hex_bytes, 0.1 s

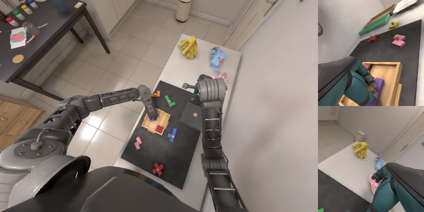R 201 513 260, 0 100 0, 41 0 91, 96, tips 15 -12 123, 21 106 124, 4 106 125, -13 107 122. L -54 777 172, 7 100 -6, -39 8 92, 5, tips 16 -35 124, 24 -53 125, 6 -57 125, -10 -43 56. Camera 824, 0 95 31, 100 0 0

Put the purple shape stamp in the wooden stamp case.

800800800800800800000800800800800800800800800800800800800800800800800800800ED17FF8258088007E18058017DE807800800800
